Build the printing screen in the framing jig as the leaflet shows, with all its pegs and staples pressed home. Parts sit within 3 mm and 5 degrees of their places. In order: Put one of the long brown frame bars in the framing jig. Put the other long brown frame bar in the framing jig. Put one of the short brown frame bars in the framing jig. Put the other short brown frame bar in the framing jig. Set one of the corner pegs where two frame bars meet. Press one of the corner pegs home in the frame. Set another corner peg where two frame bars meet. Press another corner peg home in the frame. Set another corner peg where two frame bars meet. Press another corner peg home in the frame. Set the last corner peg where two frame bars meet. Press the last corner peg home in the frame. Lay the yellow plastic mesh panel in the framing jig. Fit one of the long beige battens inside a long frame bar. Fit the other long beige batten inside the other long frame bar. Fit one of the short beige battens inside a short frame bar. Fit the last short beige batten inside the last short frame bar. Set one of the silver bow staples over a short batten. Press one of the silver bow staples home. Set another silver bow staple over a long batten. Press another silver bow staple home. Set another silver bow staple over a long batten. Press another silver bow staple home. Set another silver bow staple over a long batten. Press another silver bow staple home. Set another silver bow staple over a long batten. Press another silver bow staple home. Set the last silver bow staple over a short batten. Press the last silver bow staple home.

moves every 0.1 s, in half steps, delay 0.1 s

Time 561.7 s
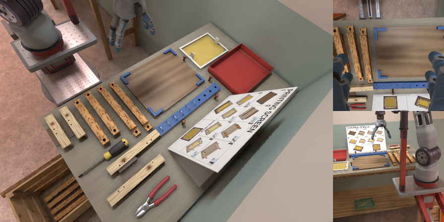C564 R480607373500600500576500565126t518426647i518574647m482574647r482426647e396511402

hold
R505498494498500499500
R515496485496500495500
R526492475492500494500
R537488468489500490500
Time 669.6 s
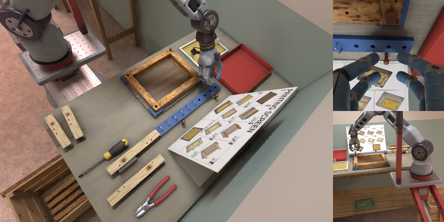C564 R567650362536587465572499570028t518478647i518522647m482521646r482478646e465547389

R534508457499508502500
R532510460499508502500
R530514464
R523516469
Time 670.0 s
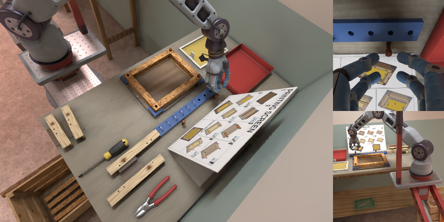C564 R574652353532587463576500565028t518478646i518522647m482521646r482478646e470556385

R519516476
R515514485
R510512489
hold
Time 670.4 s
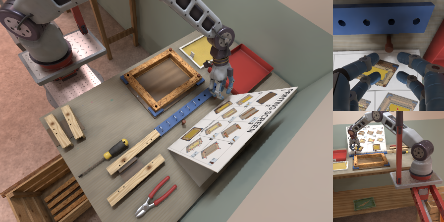C564 R578655349532587463576500565028t518478646i518522647m482521646r482478646e473560383

R501502498500502500500
hold
hold
hold
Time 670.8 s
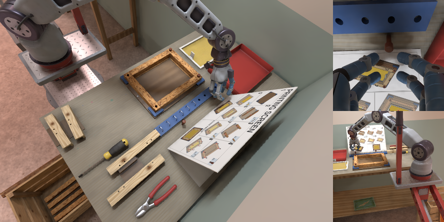C564 R578656348532587462577500564028t518478646i518522647m482521646r482478646e473561383

R502506501
R503512504
R503518504
R502516501
R500516500
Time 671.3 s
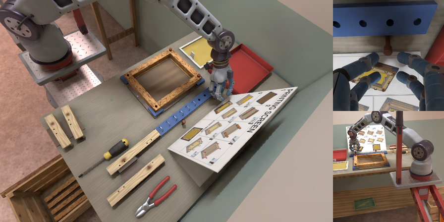C564 R578658349532587462577500564028t518478646i518522647m482521646r482478646e474562383

R500514500
R500512500
R500510500
hold
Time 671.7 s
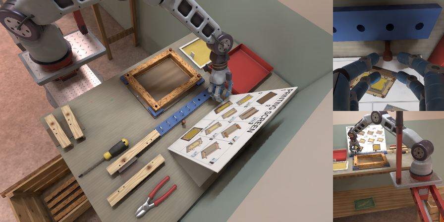C564 R578661349532587462577500564028t518478646i518522647m482521646r482478646e475564383

hold
hold
Rt500502500i500498500m500499500r500501500
Rt500505500i500495500m500496500r500504500
hold
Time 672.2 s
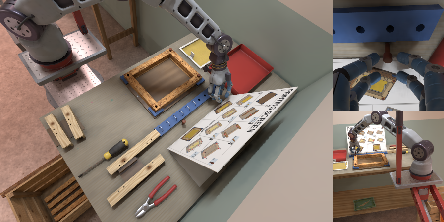C564 R578662349532587462577500564024t518480646i518520647m482520646r482480646e475564383

Rt500505500i500495500m500496500r500504500
Rt500505500i500495500m500496500r500504500
Rt500505500i500495500m500496500r500504500
Rt500505500i500495500m500496500r500504500
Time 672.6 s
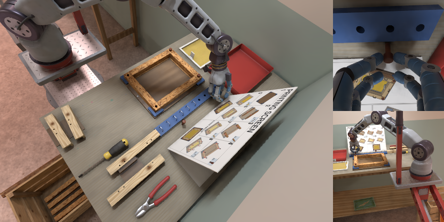C564 R578661349532587462577500564013t518486647i518515647m482515646r482484646e475564383

Rt500499500i500500499m500496500r500504500
Ri500500499m500496500r500504500
Rm500495500r500504500
Rm500495500r500504500
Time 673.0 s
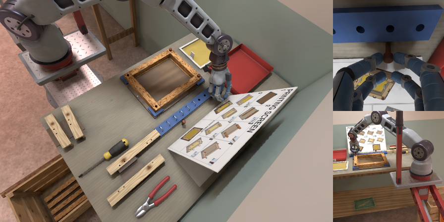C564 R578661349532587462577500564015t518485647i518515647m482510646r482489646e475564383

Rm500495500r500504500
Rm500495500r500504500
Rt500501500r500505500
Rt500504498i500495498m500496498r500504498
Rt500508497i500490496m500491495r500509495
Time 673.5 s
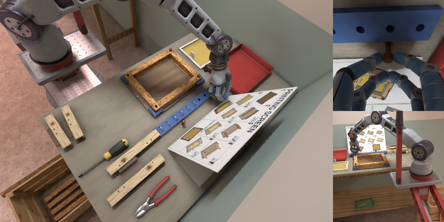C564 R578662349532587462577500564014t518485647i518515646m482506647r482493647e475564383

Rt500509497i500487496m500488494r500511494
Rt500511496i500484494m500485492r500514493
Rt500519492i500474487m500475485r500525486
Rt500526486i500464478m500466476r500534477
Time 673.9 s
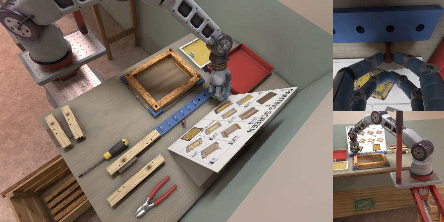C564 R578661349532587462577500564009t518488646i518513646m482504646r482495645e475564383

hold
Rm500466476r500534477
Ri500464478
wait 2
R500484500
R500468500
R499448502
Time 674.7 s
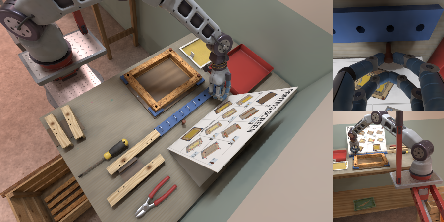C564 R578659349532587462577500564009t518488646i518513646m482504645r482495645e474562383

R495442502
R484438501
R471452496
R454470489
